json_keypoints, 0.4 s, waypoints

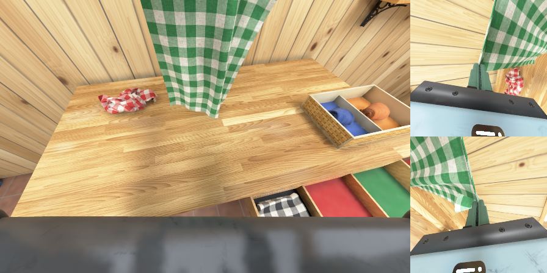R 607 -127 1293, 86 4 -51, 51 1 86, 2. L 602 126 1297, 86 -5 -50, -50 1 -87, 2. Base. Head 0 55. Camera 203 0 1248, 57 0 -82, 0 -100 0
{"right": {"points": [503.4, -132.1, 1354.7, 600.9, -127.5, 1283.9, 612.2, -127.3, 1302.9]}, "left": {"points": [498.8, 132.6, 1356.7, 597.0, 126.5, 1287.1, 608.0, 126.2, 1306.2]}, "base": [0.0, 0.0, 0.000], "head": [0.001, 0.960]}

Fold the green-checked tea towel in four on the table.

{"right": {"points": [506.3, -137.2, 1355.0, 604.3, -137.9, 1285.0, 614.5, -137.9, 1302.1]}, "left": {"points": [502.5, 137.9, 1356.9, 601.3, 136.9, 1288.1, 611.3, 136.9, 1305.4]}, "base": [-0.1, -0.2, 0.000]}
